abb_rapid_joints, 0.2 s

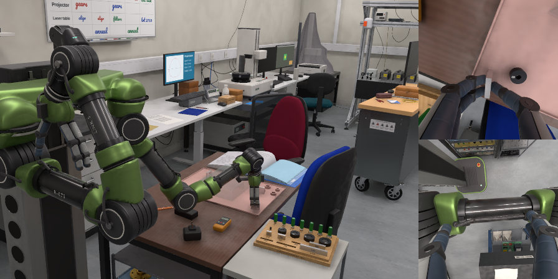R joints 2 78 132 1 111 -1, 252 -228 1261, 0 0 -100, 100 0 0, 126, tips 0 -75 146, 12 74 147, -12 74 147. L joints 55 28 89 -23 -90 -131, 394 711 785, 13 -6 -99, -29 95 -10, 3, tips 0 11 144, 12 -10 146, -12 -10 146. Torso joints 469. Base. Camera 978 -837 1586, -45 84 -29, 88 48 3
T_ROB_R: MoveAbsJ [2.1,77.7,131.7,1.5,110.6,-1.1], vmax, fine, tool0;
T_ROB_R: g_MoveTo 126.1;
T_ROB_R: Set_thumb [0.0,-74.9,145.6];
T_ROB_R: Set_index [11.5,73.6,146.7];
T_ROB_R: Set_middle [-11.5,73.6,146.7];
T_ROB_L: MoveAbsJ [55.1,27.6,89.0,-23.1,-89.6,-131.3], vmax, fine, tool0;
T_ROB_L: g_MoveTo 3.2;
T_ROB_L: Set_thumb [0.0,10.7,144.0];
T_ROB_L: Set_index [11.5,-9.6,146.1];
T_ROB_L: Set_middle [-11.5,-9.5,146.0];
Set_torso [468.7];
Set_base [0.0,0.0,0.0];

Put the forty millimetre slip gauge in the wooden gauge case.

T_ROB_L: MoveAbsJ [55.2,28.3,90.1,-23.1,-91.3,-132.0], vmax, fine, tool0;
T_ROB_L: g_MoveTo 0.0;
T_ROB_L: Set_thumb [0.0,-7.0,134.9];
T_ROB_L: Set_index [11.5,5.1,139.4];
T_ROB_L: Set_middle [-11.5,5.2,139.3];
